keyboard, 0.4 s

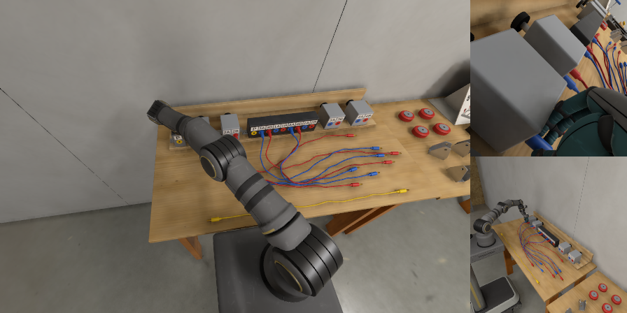R -149 645 524, -7 100 4, 99 7 15, 10, tips 10 29 103, 20 52 105, 6 52 105. Base. Head -9 55. Camera 1552, 0 82 58, 100 0 0

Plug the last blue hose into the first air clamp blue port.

> d4 f2 s20 i6 e11 j3 z3 thumb 0 -1 0 index 0 2 0 middle 0 2 0
